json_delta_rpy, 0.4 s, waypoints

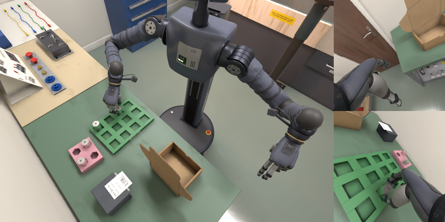R 448 -222 55, 0 0 -100, 95 30 0, 24, tips 15 27 124, 25 67 125, 6 65 124, -10 40 62, -21 39 56. L 363 510 189, 0 0 -100, -100 0 0, 96, tips 15 12 123, 24 -105 124, 6 -106 125, -10 -40 66, -21 -39 60. Base. Camera 789 327 896, -47 -31 -82, -57 82 1

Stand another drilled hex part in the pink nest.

{"right": {"position": {"x": 1.1, "y": 1.2, "z": 33.1}, "rotation": {"roll": 0.0, "pitch": 0.0, "yaw": 0.1}, "grip": 0.10, "thumb": {"thumb_x": 2.9, "thumb_y": 18.8, "thumb_z": -5.9}, "index": {"index_x": -2.5, "index_y": -14.1, "index_z": -4.0}, "middle": {"middle_x": 0.0, "middle_y": -8.3, "middle_z": -2.6}, "ring": {"ring_x": 0.0, "ring_y": 0.2, "ring_z": -4.1}, "little": {"little_x": 0.0, "little_y": 0.2, "little_z": -2.9}}, "left": {"position": {"x": 0.1, "y": 0.3, "z": -0.1}, "thumb": {"thumb_x": 0.0, "thumb_y": -0.3, "thumb_z": 0.1}, "index": {"index_x": -0.4, "index_y": -0.2, "index_z": -0.1}, "middle": {"middle_x": -0.4, "middle_y": 0.0, "middle_z": 0.0}, "ring": {"ring_x": -0.1, "ring_y": -0.3, "ring_z": -0.1}, "little": {"little_x": 0.1, "little_y": 0.1, "little_z": 0.0}}}
